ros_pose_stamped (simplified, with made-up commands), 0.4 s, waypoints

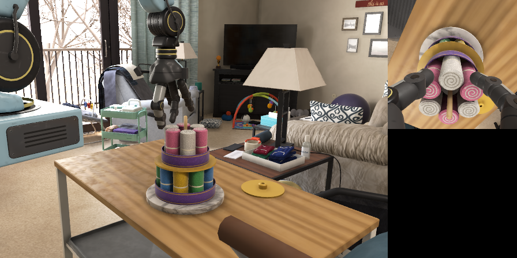R 528 -16 246, 0 0 -100, 94 33 0, 54, tips 0 -40 176, 30 125 157, 0 37 178, -30 125 157. Camera -226 -736 473, 75 61 -24, 64 -77 1
pose: {position: {x: 0.5283, y: -0.0156, z: 0.2457}, orientation: {x: 0.577, y: 0.817, z: -0.002, w: 0.001}}
gripper: {position: 0.0544}
thumb: {thumb_x: 0.0000, thumb_y: -0.0402, thumb_z: 0.1760}
index: {index_x: 0.0303, index_y: 0.1248, index_z: 0.1569}
middle: {middle_x: 0.0000, middle_y: 0.0374, middle_z: 0.1780}
ring: {ring_x: -0.0303, ring_y: 0.1245, ring_z: 0.1571}

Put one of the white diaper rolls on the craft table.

pose: {position: {x: 0.5283, y: -0.0166, z: 0.2213}, orientation: {x: 0.580, y: 0.814, z: -0.002, w: 0.001}}
gripper: {position: 0.0539}
thumb: {thumb_x: 0.0000, thumb_y: -0.0407, thumb_z: 0.1761}
index: {index_x: 0.0303, index_y: 0.1247, index_z: 0.1569}
middle: {middle_x: 0.0000, middle_y: 0.0377, middle_z: 0.1780}
ring: {ring_x: -0.0303, ring_y: 0.1248, ring_z: 0.1569}
